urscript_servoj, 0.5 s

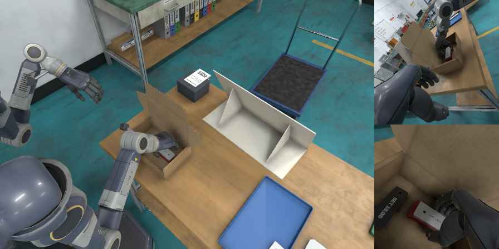R joints -12 4 -15 102 -16 -71 27, 454 -62 876, 2 1 -100, 100 2 2, 46, tips 15 16 124, 21 77 126, 4 77 125, -12 77 122, -27 79 109. L joints 83 24 -52 115 73 -108 -60, 359 255 1016, 14 -12 -98, -43 89 -17, 60, tips 15 -9 125, 21 -84 125, 4 -84 126, -12 -85 122, -27 -87 109. Torso joints 660. Base. Camera 150 -492 1708, 44 43 -79, 69 -72 0
servoj([-0.2179, 0.0740, -0.2653, 1.7762, -0.2744, -1.2413, 0.4751]) # right
rq_move(132) # right
set_thumb([0.015, 0.016, 0.124]) # right
set_index([0.021, 0.077, 0.126]) # right
set_middle([0.004, 0.077, 0.125]) # right
set_ring([-0.012, 0.077, 0.122]) # right
set_little([-0.027, 0.079, 0.109]) # right
servoj([1.4523, 0.4229, -0.9021, 2.0096, 1.2737, -1.8796, -1.0388]) # left
rq_move(97) # left
set_thumb([0.015, -0.009, 0.125]) # left
set_index([0.021, -0.084, 0.125]) # left
set_middle([0.004, -0.084, 0.126]) # left
set_ring([-0.012, -0.085, 0.122]) # left
set_little([-0.027, -0.087, 0.109]) # left
set_torso([0.660])
set_base([0.000, 0.000, 0.0000])

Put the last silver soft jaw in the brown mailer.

servoj([-0.2210, 0.1010, -0.2657, 1.8389, -0.2632, -1.3277, 0.4556]) # right
set_index([0.021, 0.078, 0.126]) # right
set_middle([0.004, 0.078, 0.125]) # right
set_ring([-0.012, 0.078, 0.122]) # right
set_little([-0.028, 0.080, 0.109]) # right
rq_move(96) # left
set_base([0.000, 0.000, -0.0002])
